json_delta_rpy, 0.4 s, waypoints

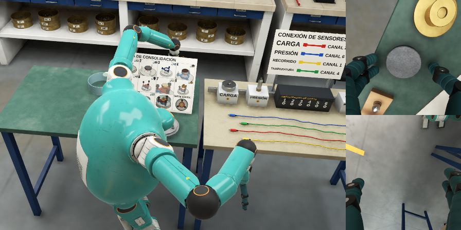R 297 -383 162, 0 0 -100, 0 100 0, 126, tips 0 -75 146, 12 74 147, -12 74 147. L 440 571 21, 0 2 -100, -1 -100 -2, 82, tips 0 50 146, 12 -49 147, -12 -49 147. Base. Camera -280 -1021 1260, 32 68 -66, 92 -39 4

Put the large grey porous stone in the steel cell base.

{"right": {"index": {"index_x": 0.0, "index_y": -0.1, "index_z": 0.0}, "middle": {"middle_x": 0.0, "middle_y": -0.1, "middle_z": 0.0}}, "left": {"position": {"x": 0.8, "y": 0.3, "z": -6.5}, "thumb": {"thumb_x": 0.0, "thumb_y": 0.3, "thumb_z": 0.0}, "index": {"index_x": 0.0, "index_y": -0.4, "index_z": 0.0}, "middle": {"middle_x": 0.0, "middle_y": -0.4, "middle_z": 0.0}}}
